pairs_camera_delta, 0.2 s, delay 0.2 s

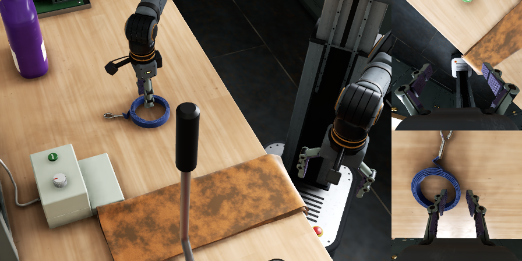R -138 -97 1503, -2 65 76, -37 -71 60, 44. L 273 108 1110, -3 66 75, -92 -31 23, 106. Camera 1103, 3 -66 -75

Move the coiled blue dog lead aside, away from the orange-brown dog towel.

R: position x=+0 y=+6 z=+6 rotation rx=+0.0 ry=-0.5 rz=+0.2 grip=-14 | L: position x=+0 y=+0 z=+0
